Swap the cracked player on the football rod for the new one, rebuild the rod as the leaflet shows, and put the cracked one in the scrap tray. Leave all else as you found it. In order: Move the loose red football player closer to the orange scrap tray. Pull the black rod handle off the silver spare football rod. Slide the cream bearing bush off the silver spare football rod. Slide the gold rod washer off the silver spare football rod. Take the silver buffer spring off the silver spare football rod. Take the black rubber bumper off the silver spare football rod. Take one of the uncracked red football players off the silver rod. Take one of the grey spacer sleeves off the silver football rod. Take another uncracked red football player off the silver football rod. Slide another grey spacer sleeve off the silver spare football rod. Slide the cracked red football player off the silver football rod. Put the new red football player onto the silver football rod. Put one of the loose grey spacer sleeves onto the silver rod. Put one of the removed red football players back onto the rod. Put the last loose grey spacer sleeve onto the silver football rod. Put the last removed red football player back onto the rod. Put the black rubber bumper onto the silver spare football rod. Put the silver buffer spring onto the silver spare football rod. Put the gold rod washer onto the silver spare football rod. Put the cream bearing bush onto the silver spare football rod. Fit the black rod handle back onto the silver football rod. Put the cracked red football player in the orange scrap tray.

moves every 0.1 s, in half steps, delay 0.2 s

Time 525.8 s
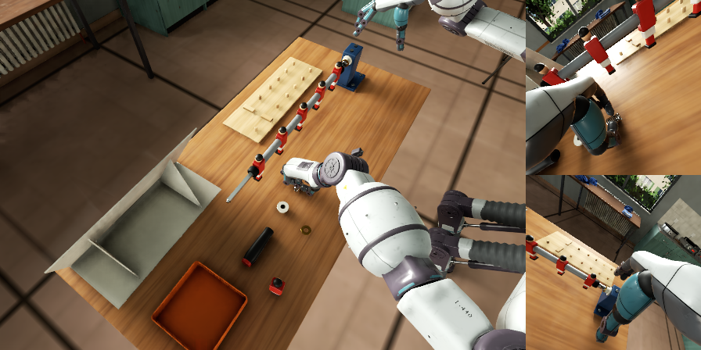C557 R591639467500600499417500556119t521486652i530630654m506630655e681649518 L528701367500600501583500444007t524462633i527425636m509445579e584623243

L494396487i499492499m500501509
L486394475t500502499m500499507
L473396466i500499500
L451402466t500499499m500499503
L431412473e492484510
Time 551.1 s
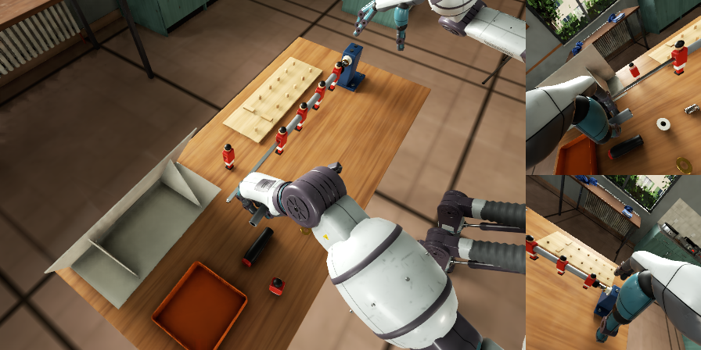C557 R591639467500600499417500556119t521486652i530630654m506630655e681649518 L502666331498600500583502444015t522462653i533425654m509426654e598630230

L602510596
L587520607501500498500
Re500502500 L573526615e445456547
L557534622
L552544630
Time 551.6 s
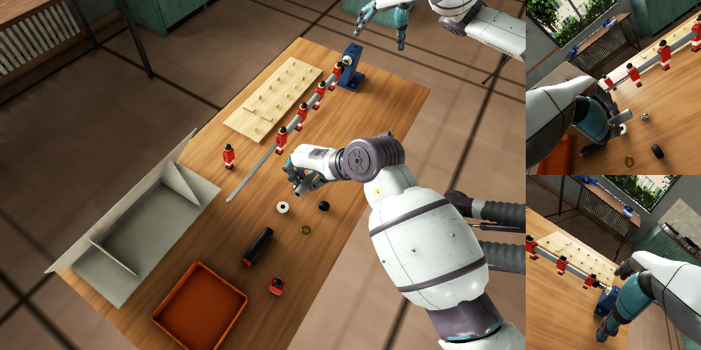C557 R591639467500600500417500556119t521486652i530630654m506630655e681649518 L530667353498600501583502444015t521462653i533426654m509426654e596628232

L541548624502502501500
L530552602
L523560578e448484572
L516564558502500501500
L508564535
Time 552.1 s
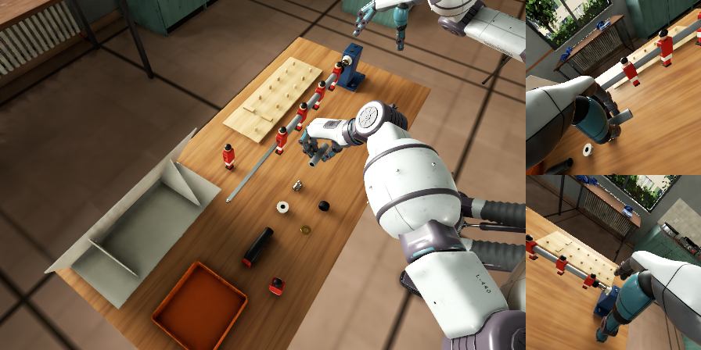C557 R591639467500600499417500556119t521486652i530630654m506630655e681649518 L542677383498600501583502444015t521462653i533426654m509426654e578615252

L505560521
L503554510
L502550505
L499542502
L498534499
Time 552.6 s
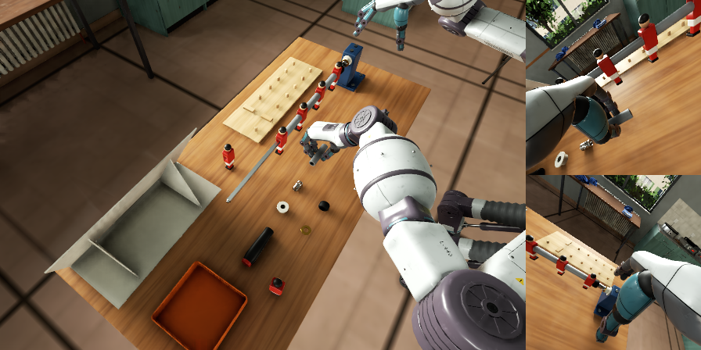C557 R591639467500600500417500556119t521486652i530630654m506630655e681649518 L545693392498600501583502444015t521462653i533426654m509426654e571616262

L499520497
hold
L502500501
hold
Lt501483495i499507498m500507498
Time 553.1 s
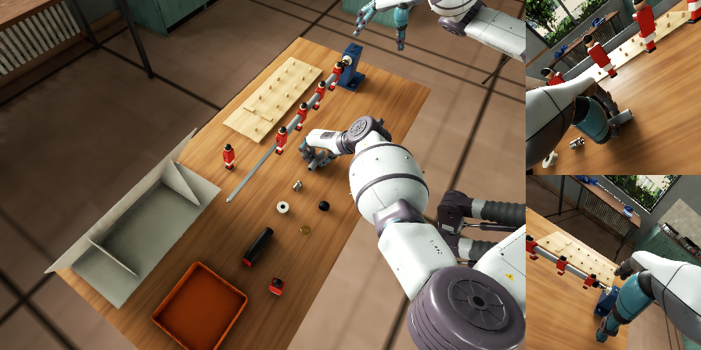C557 R591639467500600499417500556119t521486652i530630654m506630655e681649518 L545700392498600502583503444015t521462653i533426654m509426654e570618263

Lt500494498i500502499m500503499
L500502500t500501500i500499500m499500500
Lm500500499
L500504500i500499500m500499500
Lt500500499i500499500m500499500
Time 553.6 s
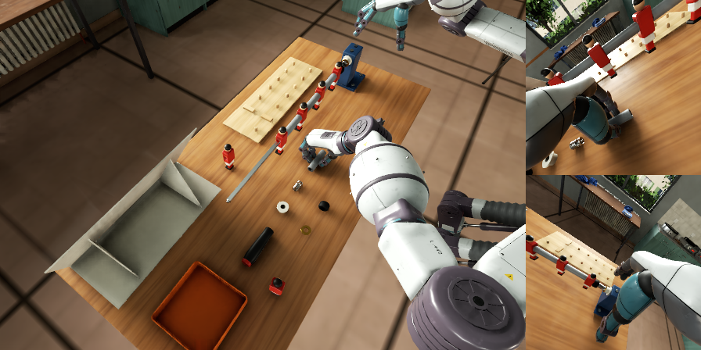C557 R591639467500600499417500556119t521486652i530630654m506630655e681649518 L545700392498600502583503444018t521463653i533425654m509425655e570618264

Lt500502500i500497500m500497500
L500490500t500506500i500493500m500491500
L500472500t500507500m500492500e504496495
L501444498t501504500m500495500e509490488
L501422498t501500500m500499500e511480489
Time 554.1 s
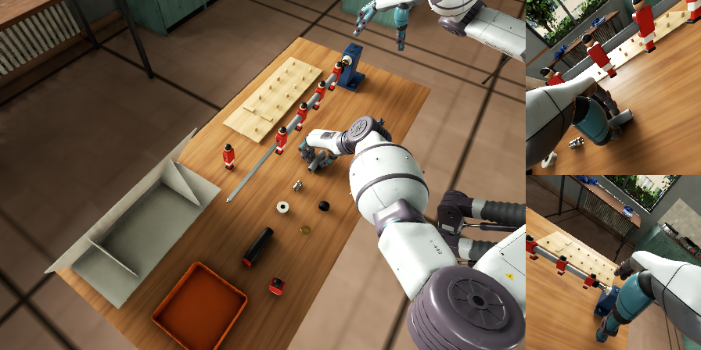C557 R591639467500600499417500556119t521486652i530630654m506630655e681650518 L545700392498600502583503444025t521466653i533421654m509420654e570617264

L496404499i500499500e512474485
L492398499e511474489
L477392499
L461392502
L439392502498500499500
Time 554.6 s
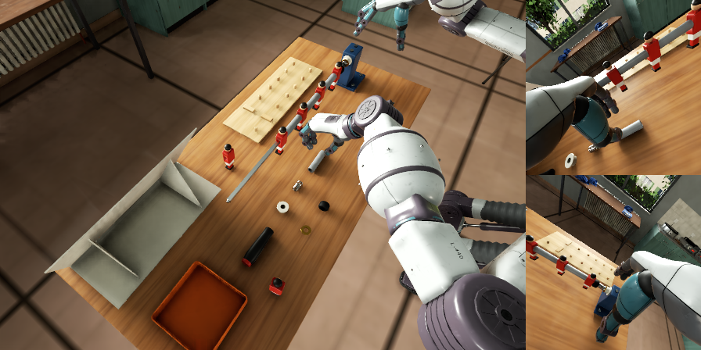C557 R591639467499600499417500556119t521486652i530630654m506630655e681649518 L544680392497600502583503444033t521469653i533416654m509415654e573613260

L424396502497500497500
L413410502e492472525
L412428504
L424458502498500499500
L441480502
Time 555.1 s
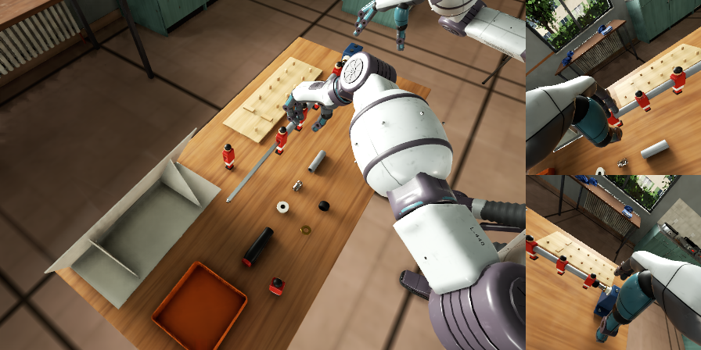C557 R591639467500600500417500556119t521486652i530630654m506630655e681649518 L528654392499600501583501444033t522469653i533416654m509416654e573604263

L462516502
L476544501
L487564499
L494572498e495526496
L498574499e495528496
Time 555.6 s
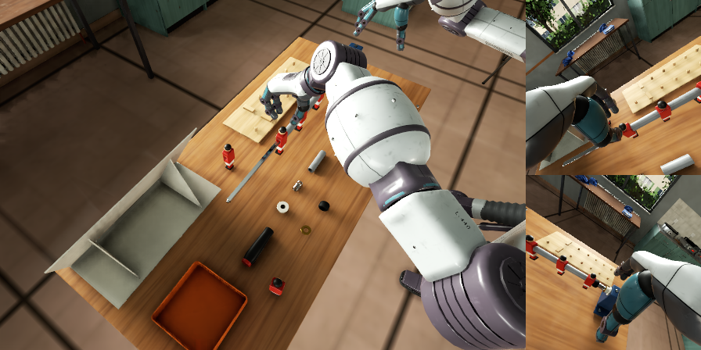C557 R591639467500600500417500556119t521486652i530630654m506630655e681649518 L515652393500600499583500444033t522469653i533416654m509415654e571602268

L500572500e494528498
L500558500
L500540500
L502522501
L502508501
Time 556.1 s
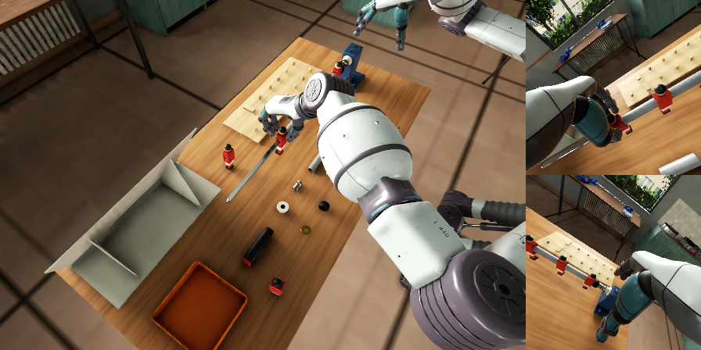C557 R591639467500600499417500556119t521486652i530630654m506630655e681649518 L514669393500600500583500444033t522469653i533416654m509416654e569608267

hold
hold
Lt500498500i500502500m500503500
Lt500496500i500503500m500505500
Li500503500m500505500
Lt500497500i500504500m500505500
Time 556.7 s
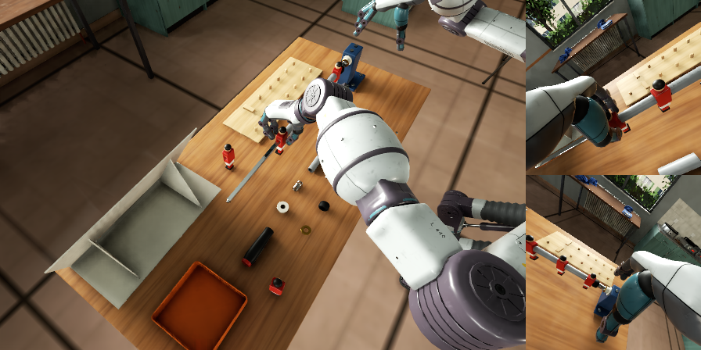C557 R591639467500600499417500556119t521486652i530630654m506630655e681649518 L514672393499600500583500444030t522468653i533417654m509417654e569609267

Lt500497500m500505500
Li500504500m500505500
Lt500502500i500504500m500500499
Li500501500m500499499
Lt500492498i500502499m500505498
Lt501482496i499506498m500510497
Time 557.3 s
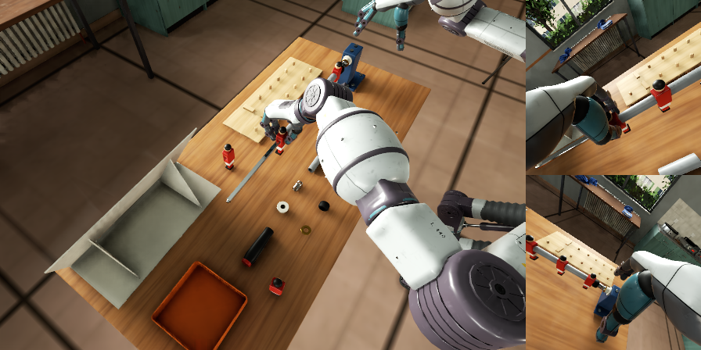C557 R591639467500600499417500556119t521486652i530630654m506630655e681649518 L514672393499600500583500444022t522465653i533422655m509423655e569609267

Lt502477494i499510497m499513496
Lm499512495
Li499511497m499513495
hold
hold
L493500486
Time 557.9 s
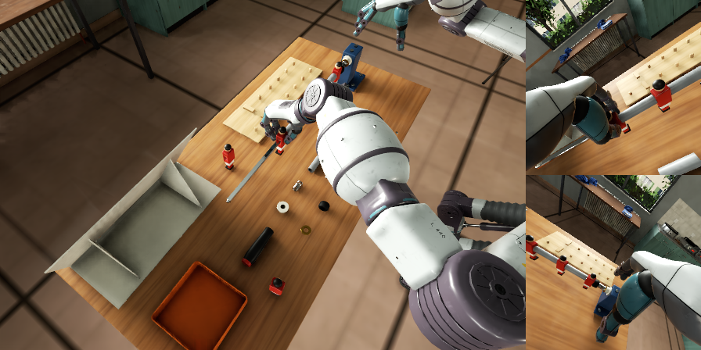C557 R591639467500600499417500556119t521486652i530630654m506630655e681649518 L514672393499600500583500444018t522462653i534423654m509424655e569609267

L481500471
L462500444
L447500421
L437500404e530526445
L433500398e528532451
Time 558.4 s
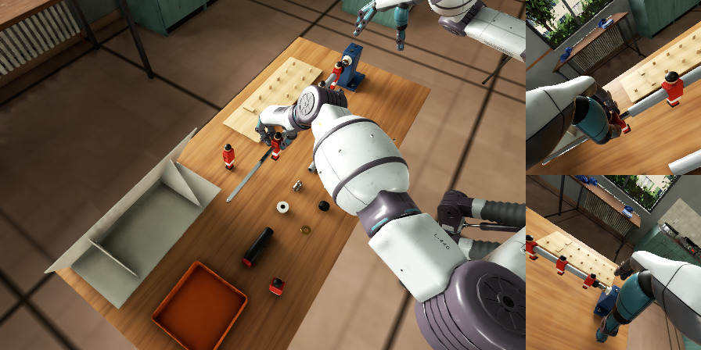C557 R591639467499600499417500556119t521486652i530630654m506630655e681649518 L509672385499600500582500443018t522462653i534424654m509424655e571610264

L432500396
L432498396
L432498396
L433498398
L436498401
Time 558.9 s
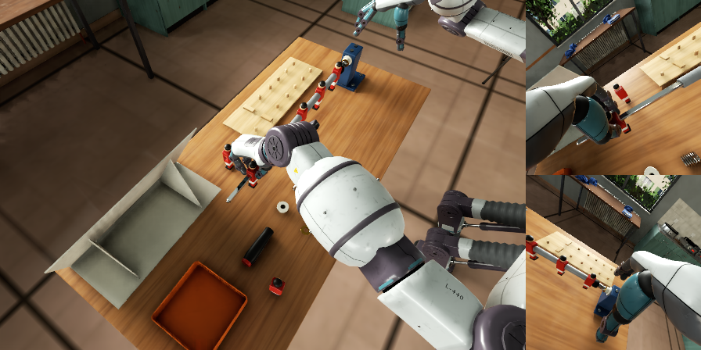C557 R591639467499600499417500556119t521486652i530630654m506630655e681650518 L491672360500600500582500443018t522462653i534423654m509424655e578616251

L440498407
L445498416
L450498424e506512491
L456494433
L459490441
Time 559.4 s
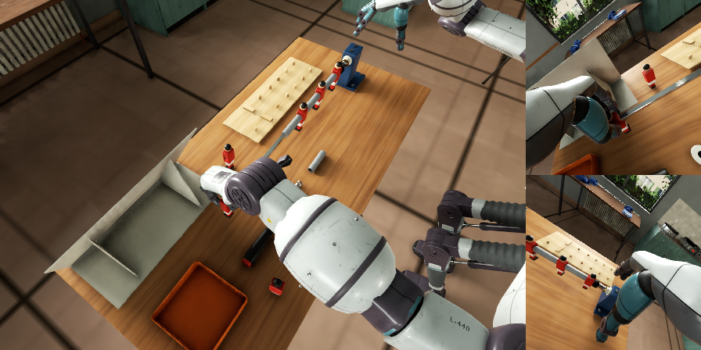C557 R591639467500600499417500556119t521486652i530630654m506630655e681650518 L475672336500600500582500443018t522462653i534423654m509424655e582619246

L469476469
L483460500
L498438538500500500500
L511420565
L518408585
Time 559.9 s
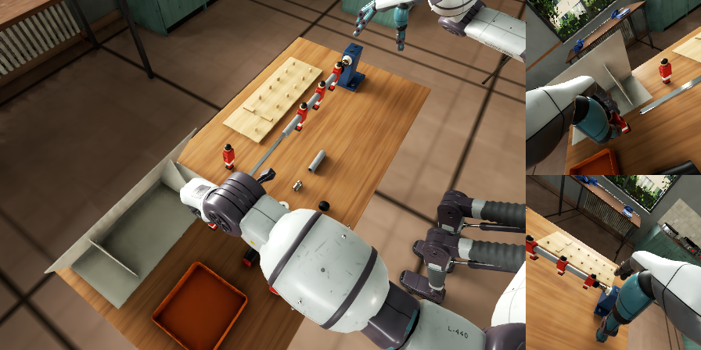C557 R591639467500600500417500556119t521486652i530630654m506630655e681650518 L467666328500600500583500444018t522462653i534423654m509424655e582619247

L521404594e474460544
L522410603
L524422608
L526444620
L527466627
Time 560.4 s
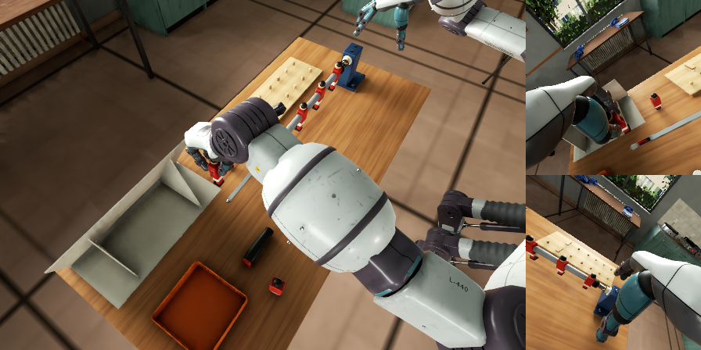C557 R591639467500600500417500556119t521486652i530630654m506630655e681649518 L472644351500600500583500444018t522462653i534423654m509424655e576609257

L528500630e468472569
L527528627e470486565
L522556612e472496560
L518568595e475504552
L516578573
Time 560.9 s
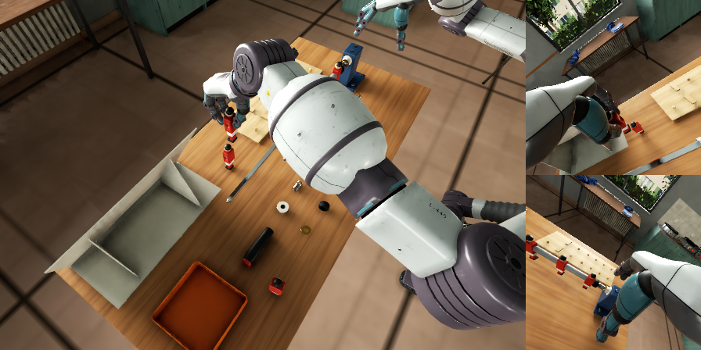C557 R591639467500600500417500556119t521486652i530630654m506630655e681649518 L479641383500600500583500444018t522462653i534423654m509424655e568600274

L514580557
L508576540
L505574530
L505568521
L504564512e491526505
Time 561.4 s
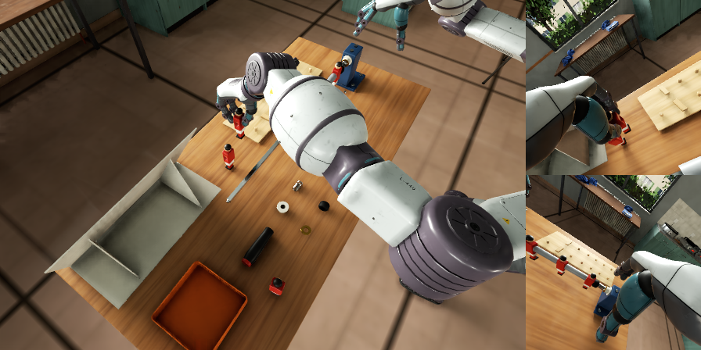C557 R591639467500600500417500556119t521486652i530630654m506630655e681650518 L483661399500600500583500444018t522462653i534423654m509424655e563602284

L502556507
L500554504500498500500
L500550504
L501548503
L500540500
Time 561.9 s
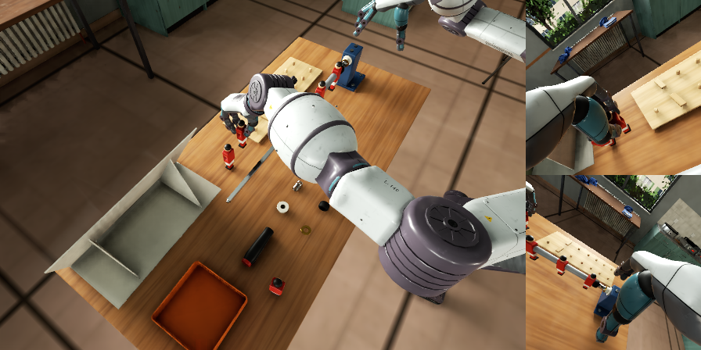C557 R591639467500600500417500556119t521486652i530630654m506630655e681649518 L484678402500600500583500444018t522462653i534423654m509424655e561608287

L500534500
L500520500
hold
hold
hold
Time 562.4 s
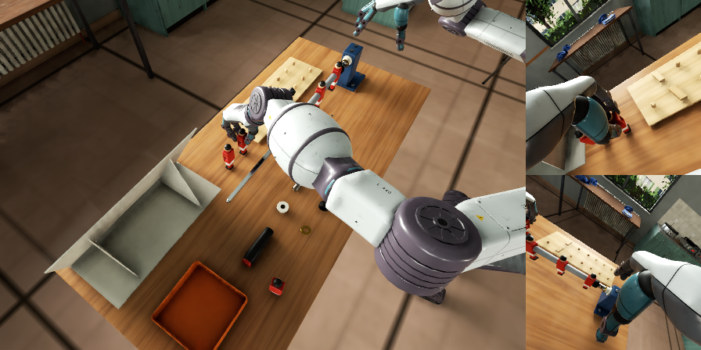C557 R591639467500600499417500556119t521486652i530630654m506630655e681649518 L484685402500600500583500444018t522462653i534423654m509424655e560610288

hold
L500500500t501484496i498507498m499510496
L500502500t500494499i499502500m500503499
Lt500501500i501500500m500499500
L500502500i501499500
L500504500m500499500
L500502500t500500499i500499500m500499500
